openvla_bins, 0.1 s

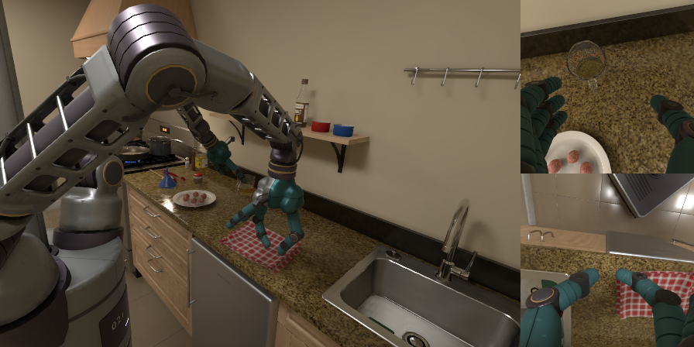R 46 226 875, -7 95 31, -79 -25 57, 30, tips 0 -30 232, 37 164 207, 0 28 234, -37 164 206. L -154 -2 1566, 42 64 65, 59 35 -73, 164, tips 0 98 232, 37 -95 235, 0 -95 235, -37 -95 235. Camera 669, 7 -95 -31

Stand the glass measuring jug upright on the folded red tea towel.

130 129 124 128 128 128 38 128 128 128 128 128 128 128 128 128 128 128 128 127 127 130 129 125 126 208 128 128 128 128 128 128 128 128 128 128 128 128
